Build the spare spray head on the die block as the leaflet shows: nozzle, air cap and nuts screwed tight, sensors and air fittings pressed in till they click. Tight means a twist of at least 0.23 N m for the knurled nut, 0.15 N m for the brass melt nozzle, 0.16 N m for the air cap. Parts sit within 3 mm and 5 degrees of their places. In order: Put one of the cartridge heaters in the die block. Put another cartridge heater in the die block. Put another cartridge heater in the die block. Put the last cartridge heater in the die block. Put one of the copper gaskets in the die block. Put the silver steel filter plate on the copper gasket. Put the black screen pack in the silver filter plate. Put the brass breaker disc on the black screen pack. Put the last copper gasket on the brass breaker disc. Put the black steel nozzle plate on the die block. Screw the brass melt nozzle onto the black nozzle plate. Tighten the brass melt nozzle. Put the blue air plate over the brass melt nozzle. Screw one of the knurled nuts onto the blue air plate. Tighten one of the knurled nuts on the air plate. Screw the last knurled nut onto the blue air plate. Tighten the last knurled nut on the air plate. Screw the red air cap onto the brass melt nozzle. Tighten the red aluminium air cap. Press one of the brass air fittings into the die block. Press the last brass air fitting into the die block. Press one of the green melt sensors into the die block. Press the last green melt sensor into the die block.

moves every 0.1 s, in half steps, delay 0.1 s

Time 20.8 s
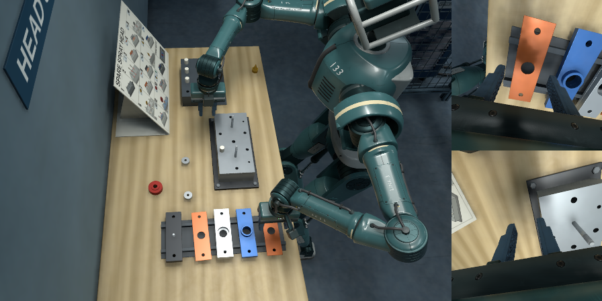C556 R494768473499600499600501510032e530708542 L547781369498600499400498491066e606702329

R449512624
R449512624
R452510616
R459506599
R467504581
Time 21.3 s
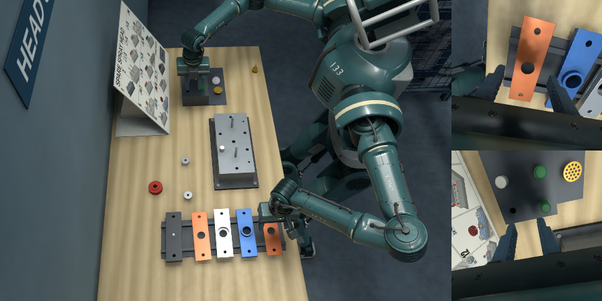C556 R481771505499600499600501510032e536709557 L547781369498600499400498491066e606702329

R478502554503500500500
R488502532
R493500514
hold
hold
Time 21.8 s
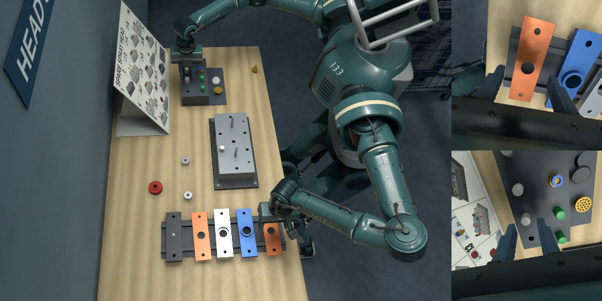C556 R477771515499600500600501510032e537709559 L547781369498600499400498491066e606702329

hold
R502516499
R502532499
R500538500
R498532501
R498518501
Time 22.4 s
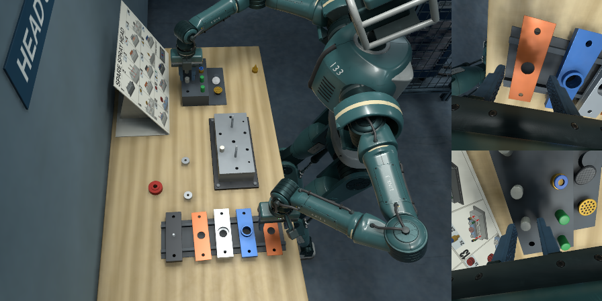C556 R477777515499600500600501510032e537712558 L547781369498600499400498491066e606702329

R500506500
hold
R502500499500500500468
R500500500
hold
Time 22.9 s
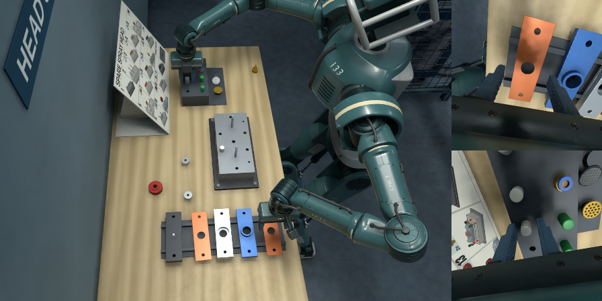C556 R477779515499600500600501510023e537713558 L547781369498600499400498491066e606702329

hold
hold
hold
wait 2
R500480500
R500458500
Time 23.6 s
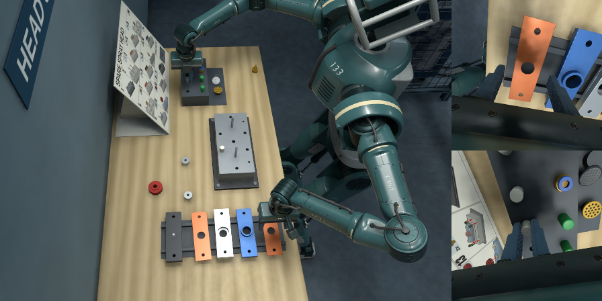C556 R477778515499600500600501510014e537712558 L547781369498600499400498491066e606702329

R500434500
R502422496
R507430475
R514448446499500498500
R522472412
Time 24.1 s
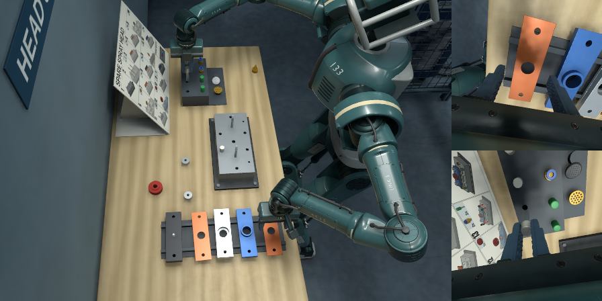C556 R478761510499600500600501510014e536705557 L547781369498600499400498491066e606702329

R528484386
R536496374
R542498374e478490435
R554500379e482492439
R566500387
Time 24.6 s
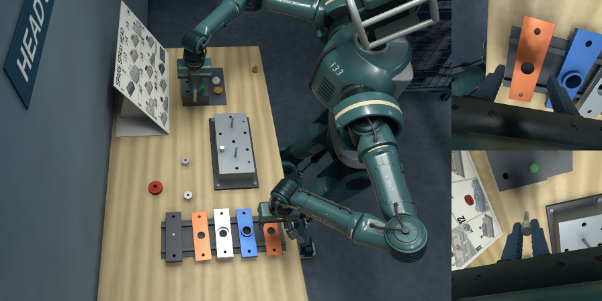C556 R488759479499600500600501510014e530703541 L547781369498600499400498491066e605701329

R579500392
R587500396
R593498406
R597500413
R598500418
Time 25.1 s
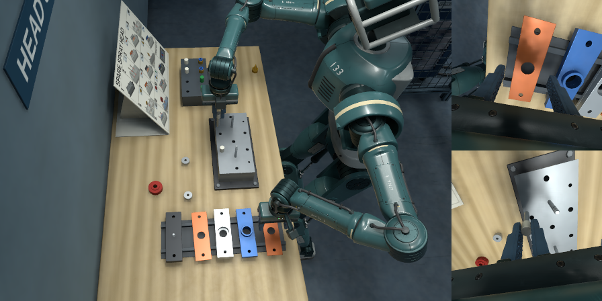C556 R511759453499600500600501510014e527703526 L547781369498600499400498491066e605701329

R594502422
R577504433
R560510448
R539514469
R522514483
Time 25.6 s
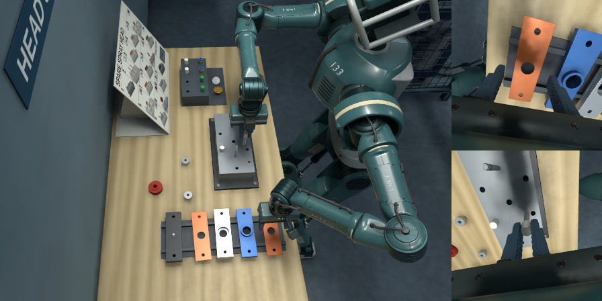C556 R529761438499600500600501510014e528704513 L547781369498600499400498491066e605701329

R510508494
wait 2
R498500501
hold
R498502501
R500506500498500501500
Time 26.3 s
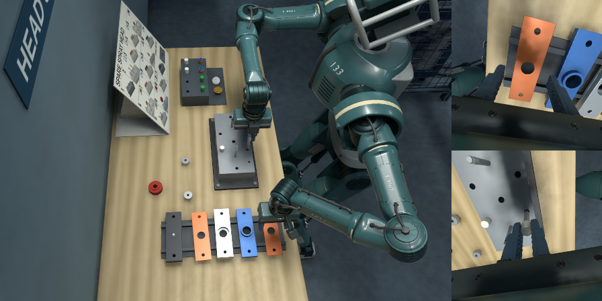C556 R531762437500600500600500510014e528704512 L547781369498600499400498491066e605701329

R500510500
R500512500
R500512500
R500512500
R500508500
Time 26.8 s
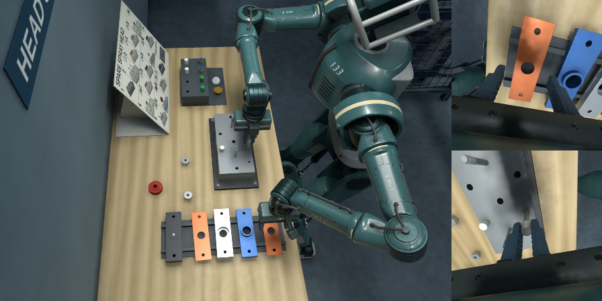C556 R531765437499600499600501510014e528706512 L547781369498600499400498491066e605701329

hold
hold
R500514500
R500528500
R500538500
R498538501
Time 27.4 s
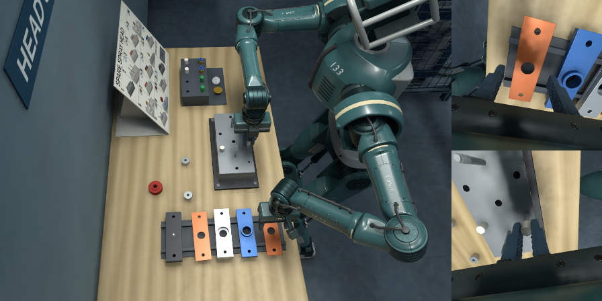C556 R531769437499600499600501510014e528709512 L547781369498600499400498491066e605701329

R500534500
R501530502500500500515
R500518500500500500514
hold
hold
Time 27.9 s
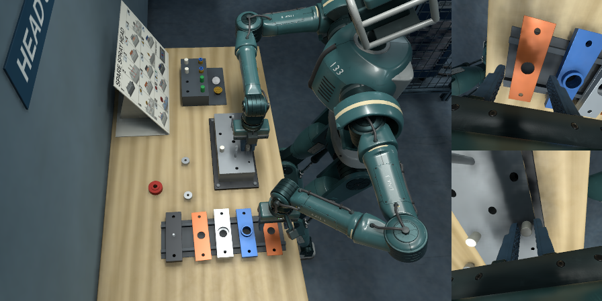C556 R531776437499600499600501510028e528712512 L547781369498600499400498491066e605701329

hold
hold
R501482502
R500460503
R495432507
R489416515500500500504
